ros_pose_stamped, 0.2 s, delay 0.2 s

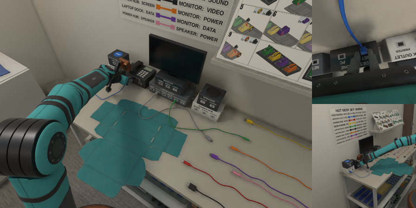R 768 455 862, 76 11 -64, -14 99 0, 22. Camera 226 -213 1555, 53 43 -73, 66 -76 3
pose: {position: {x: 0.7679, y: 0.4552, z: 0.8624}, orientation: {x: -0.064, y: 0.903, z: 0.032, w: 0.423}}
gripper: {position: 0.0218}

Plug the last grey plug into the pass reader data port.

pose: {position: {x: 0.7531, y: 0.3742, z: 0.8944}, orientation: {x: 0.062, y: 0.905, z: -0.027, w: 0.419}}
